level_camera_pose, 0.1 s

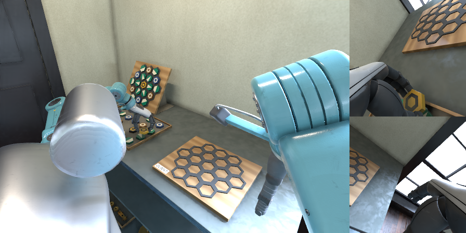R 190 254 222, 0 100 0, 83 0 56, 96, tips 15 -12 123, 21 106 124, 4 106 125. L -139 482 782, 0 100 0, -98 0 -22, 39, tips 15 -18 124, 21 -73 125, 4 -73 125. Base. Camera 550, 1 46 89, 100 -3 0
R548564305500600500583500556096t500500500i500500500m500500500 L465620445500600500402500478039t500500500i500500500m500500500 B500500500

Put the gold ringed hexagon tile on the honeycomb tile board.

L476620438500600499403499477025t501487498i500508498m500505499
